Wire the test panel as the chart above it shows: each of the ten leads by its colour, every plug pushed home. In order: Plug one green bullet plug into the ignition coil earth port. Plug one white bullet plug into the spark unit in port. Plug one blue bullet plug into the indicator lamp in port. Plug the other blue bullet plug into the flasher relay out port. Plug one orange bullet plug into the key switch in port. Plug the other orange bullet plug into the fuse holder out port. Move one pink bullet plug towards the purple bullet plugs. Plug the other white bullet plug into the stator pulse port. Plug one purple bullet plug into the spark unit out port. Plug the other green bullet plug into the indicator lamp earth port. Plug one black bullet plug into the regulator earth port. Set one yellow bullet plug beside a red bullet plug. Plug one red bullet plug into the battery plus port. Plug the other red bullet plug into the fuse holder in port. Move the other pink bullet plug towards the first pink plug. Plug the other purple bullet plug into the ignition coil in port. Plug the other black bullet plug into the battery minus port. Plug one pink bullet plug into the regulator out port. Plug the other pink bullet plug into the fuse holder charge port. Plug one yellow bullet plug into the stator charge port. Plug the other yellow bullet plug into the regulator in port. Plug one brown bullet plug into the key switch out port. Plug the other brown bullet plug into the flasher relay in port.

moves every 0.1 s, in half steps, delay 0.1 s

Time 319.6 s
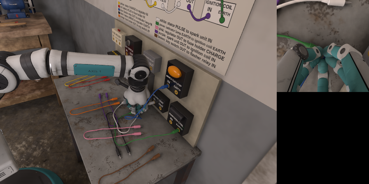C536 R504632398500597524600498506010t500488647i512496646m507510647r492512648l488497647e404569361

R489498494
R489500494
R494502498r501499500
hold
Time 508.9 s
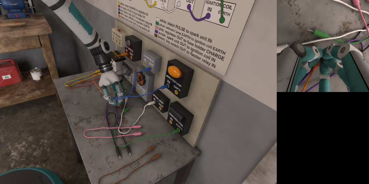C536 R482629405534586461410516459008t500488644i509496643m505507643r495513645l489493645e408498392

R479474505498494499500
R476476506500494500500
R475476504500494500500
R475478504499494497500
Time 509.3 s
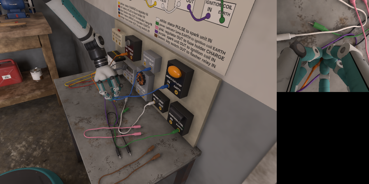C536 R478624407536585462413516454008t500488644i509496643m505507643r495513645l489493645e404493391

R473480503499494497500
R472484507500492500500
R470488506500490500500
R470490506498488499500
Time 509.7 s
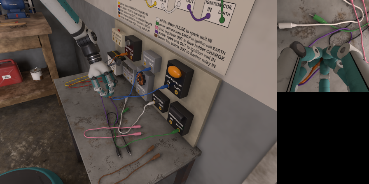C536 R472620409539585464416517449008t500488644i509496643m505507643r495513645l489493645e399488391

R468490506498488499500
R468490506500488500500
R469490508500488500500
R469490508500488500500
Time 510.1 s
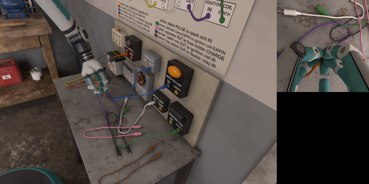C536 R465618411543584467421517441008t500488644i509496643m505507643r495513645l489494645e394484391

R470490506500488500500
R473490505500490500500
R475492504500490500500
R482494504500492500500
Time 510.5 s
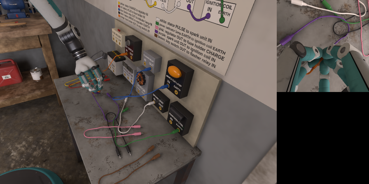C536 R459617413546584470426517435008t500488644i509496643m505507643r495513645l489494645e390480391

R487496502
R494498500500498500500
hold
R499498497
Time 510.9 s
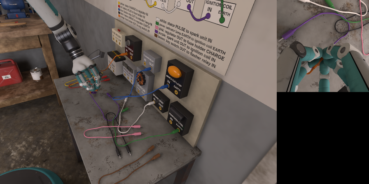C536 R457616413547584472429517432008t500488644i509496643m505507643r495513645l489494645e388479390

hold
hold
R496500501
R489500507500498500500
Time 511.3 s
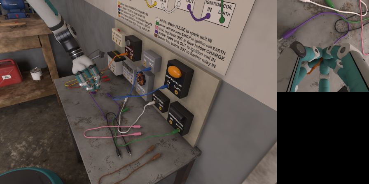C536 R457616413547584472429517432008t500488644i509496643m505507643r495513645l489494645e388479390

R483502513500494500500
R477502515500492500500
R475502516502492501500
R475504516502492501500
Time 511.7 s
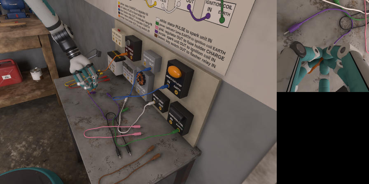C536 R453617417548584474432517429008t500488644i509496643m505507643r495513645l489494645e386479392

R475504516500492500500
R477504517500494500500
R476504519500494500500
R476502519500492500500
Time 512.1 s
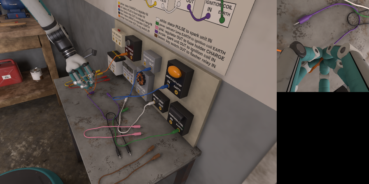C536 R447618421549584476435517425008t500488644i509496643m505507643r495513645l489494645e383479394

R476502519502490501500
R478504520502490501500
R479506518500490500500
R479508518500490500500
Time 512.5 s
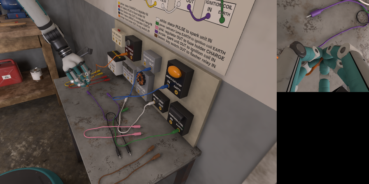C536 R442619426551584480441517421008t500488644i509496643m505507643r495513645l489494645e381479396

R477508517500490500500
R476508519500490500500
R479506518502490501500
R481504517501490503500
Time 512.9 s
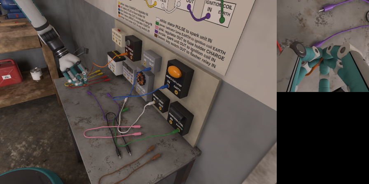C536 R437621431552584484447517417008t500488644i509496643m505507643r495513645l489494645e379480399

R487502512
R491500507500496500500
R495500502
hold
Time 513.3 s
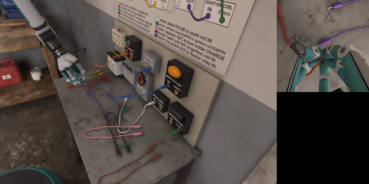C536 R435622434553584486451517414008t500488644i509496643m505507643r495513645l489494645e377480400

hold
R500500494500504500500
R500504489501508498500
R499508485501514498500
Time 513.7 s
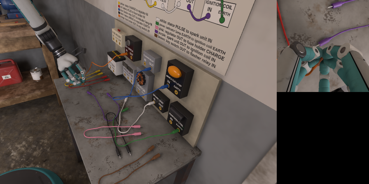C536 R435622433552584485449517415008t500488644i509496643m505507643r495513645l489494645e377480400

R496512482499518497500
R497514480499520497500
R497514480498520499500
R497512480500520500500
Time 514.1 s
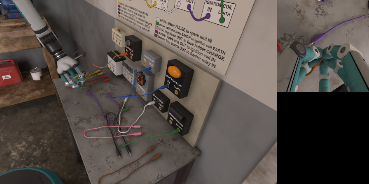C536 R434625430551583478439517423008t500488644i509496643m505507643r495513645l489494645e378482402

R499512480501520498500
R499512480499520497500
R498514482499518497500
R500516483499516497500
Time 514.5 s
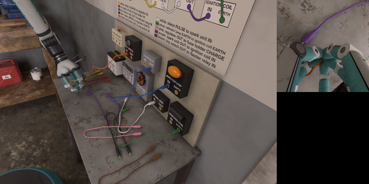C536 R433628426548582470428518433008t500488644i509496643m505507643r495513645l489494645e380485405

R500516483497516497500
R501516485497514497500
R500516487499510497500
R500512489499506497500
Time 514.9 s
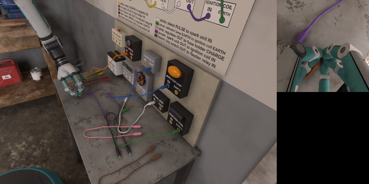C536 R433632423546580463421518441008t500488644i509496643m505507643r494513645l489494645e382489408

R500508494i495503497r503490495
R501500498t500499500i499501499m500500499r500494497l503504497
R499494497t500493501i508498502m505507502r495502500l494501500
R498492499501500498500t500488503i514497504m509512504r491507502l488499502
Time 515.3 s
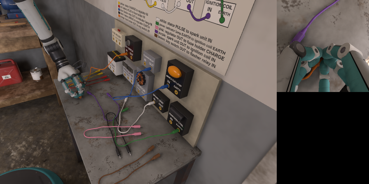C536 R433634422546580462421519442009t500487644i510496643m506508643r494513645l488493645e383491409

R495492502499502497500i513497503m508511504r492507502l488499502
R492492504496504494500r494506501l490499502
R492492505496504492500r498503500l496499500
R492492505496504492500t500499500r499501500l499500500
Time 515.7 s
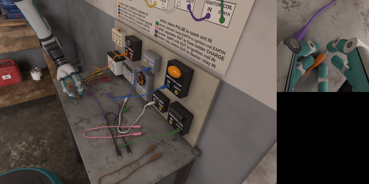C536 R432632423548578459420520443033t500476647i523493646m514519647r485520647l476492647e381491410

R490490503494506494500
R492490504496506494500
R494492504496504494500
R495494502498502495500
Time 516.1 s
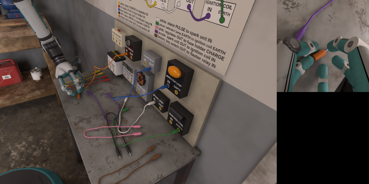C536 R431630424550574455419522446034t500475647i524492647m515520647r485521647l476492647e379492412

R497494503499502497500
hold
hold
hold
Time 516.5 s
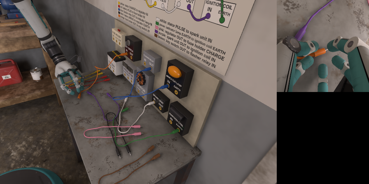C536 R430630425551572453419523446034t500475647i524492647m515520647r485521647l476492647e378493413

hold
hold
hold
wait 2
R501496498502504501500t500504500i497501500m498497500r502497500l503501500
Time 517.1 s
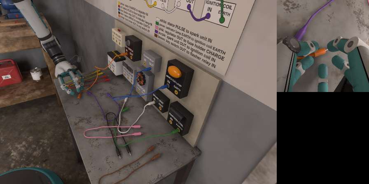C536 R430630425551572453419523446034t500475647i524492647m515520647r485521647l476492647e378493413

R501492498504510501500t500501499i499500499m499498499r501499499l501500499
R503492497506516502500t500505498i494502497m496494497r504495497l506502497
R505496498509524505500t500502500i498501500m499498500r501498500l502501500
R507498498511528506500t500501500i499500500m499499500r501499500l501500500
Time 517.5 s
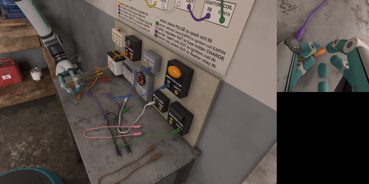C536 R430629425546574451414523455026t500479646i520494645m512516645r487518645l479493645e379492412

R507500498511530506500t500503499i496501499m497496498r503496499l504501499
R505502498512530507500t500500501i500500501m500500501r500500501l500500501
R505500498512530507500t500501500i499500500m499499500r500499500l501500500
R507498498511528506500t500504499i495501498m497496498r503496498l505502498
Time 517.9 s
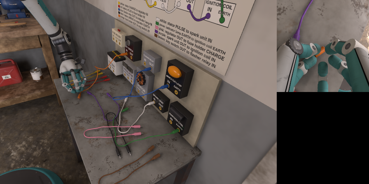C536 R431629425531581449405522478023t500480646i519494646m511515646r488516646l481494646e383493410

R505500498511528506500t500499501i500500501m501502501r500500501l500500501
R504500499512530507500t500498501
R505500498512530507500
R505498498511530506500
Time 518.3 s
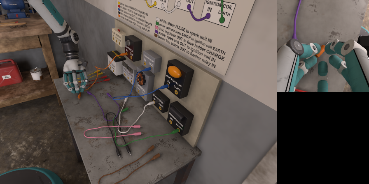C536 R432630425515586451402518501023t500480647i518494646m511516646r489515646l481494646e387493407

R506500496511530506500
R505502498509524505500
R503506499
R501508498502502501500
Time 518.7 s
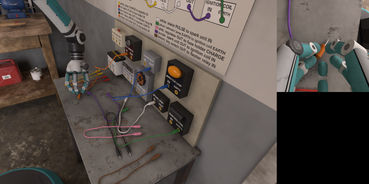C536 R433630425503589456403514521025t500479647i519494647m512517647r488516647l481494647e392493405

R499508496
R499508496
R501510496
R501508496t500504500i497501500m498497500r502498500l503501500
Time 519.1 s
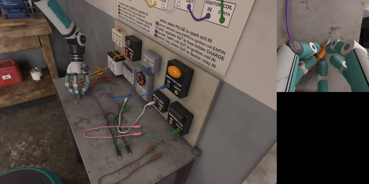C536 R432633425503590456403514521025t500479647i519494647m512517647r488516647l481494647e392494405

R501504492498500499500t500503499i496501498m497496498r503497498l504501498
R500500489496498499500t500501500i499500500m499499500r501499500l501500500
R500500489496498499500t500501500i499500500m499499500r501499500l501500500
R500498487496498499500t500504498i495502498m497496498r503496498l505502498
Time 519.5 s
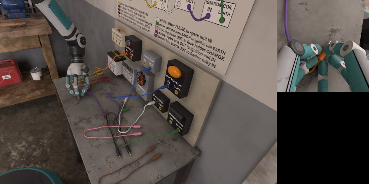C536 R433634424504589454403515520019t500482646i516494646m510514646r490514646l483494646e393495406

R500498487496498501500t500508497i490503495m494491495r506491495l510503495
R502496488494498500500t500508496i489504494m493490494r507490494l511504494
R500498487494498500500
R499500491492498499500t500496503i506499504m503504503r496503503l495501503
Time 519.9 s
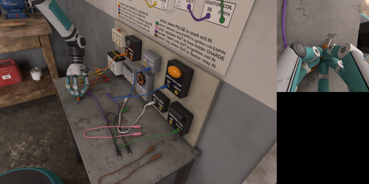C536 R433633421505587451403516518008t500488644i510496643m507509644r494511644l489494644e393496406

R498500493488498498500m503505503r495504503l494501503
R499498496486500497500t500496502i505499503r495504503l494500503
R501498496487500495500r498501501
R500500494486500497500l498500501
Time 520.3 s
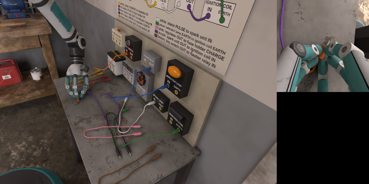C536 R433633420506582443403519516017t500484647i515495647m509513646r490514647l484495647e393498408

R500500494486498497500r501499500l501500500
R500500494486498497500t500497500i503499500m502502500r499502499l499499499
R499500496488500498500t500496500i505498500m503504500r498504499l496499499
R499502497490500498500
